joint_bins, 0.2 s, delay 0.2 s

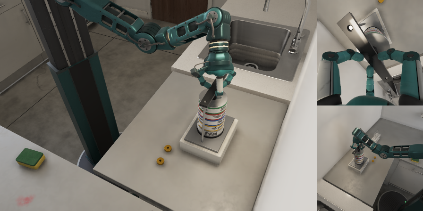R joints -26 58 64 -38 -100 -125, 632 190 276, 3 1 -100, -73 68 -2, 35, tips 0 -25 135, 25 14 136, -20 12 135. Torso joints 817. Base. Camera 1064 -404 932, -56 43 -71, 66 74 -7

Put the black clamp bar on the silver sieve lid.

128 126 129 128 129 129 34 128 128 128 128 128 128 128 128 128 128 128 128 128
